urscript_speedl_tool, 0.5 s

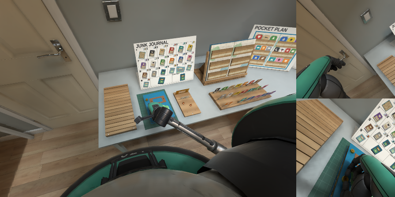R 26 578 273, 0 100 0, -21 0 98, 5, tips 14 33 106, 18 60 108, 6 45 62, -10 43 56, -22 42 51. L -363 72 242, 0 100 0, 25 0 -97, 96, tips 15 12 123, 21 -106 124, 4 -106 125, -13 -107 122, -28 -104 102. Base. Head -14 54. Camera 579, 1 83 56, 100 -1 0

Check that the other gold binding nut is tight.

speedl(in_tool([0.003, 0.001, -0.004, -0.01, 0.00, 0.01]), a=5) # right
rq_move(255) # right
set_thumb([0.002, 0.002, -0.001]) # right
set_index([0.000, 0.000, 0.000]) # right
set_middle([0.000, 0.000, 0.000]) # right
set_ring([0.000, 0.000, 0.000]) # right
set_little([0.000, 0.000, 0.000]) # right
speedl(in_tool([0.000, 0.000, 0.000, 0.00, 0.00, 0.00]), a=5) # left
rq_move(0) # left
set_thumb([0.000, 0.000, 0.000]) # left
set_index([0.000, 0.000, 0.000]) # left
set_middle([0.000, 0.000, 0.000]) # left
set_ring([0.000, 0.000, 0.000]) # left
set_little([0.000, 0.000, 0.000]) # left
set_base([0.000, 0.000, 0.000])
set_head([0.00, 0.00])
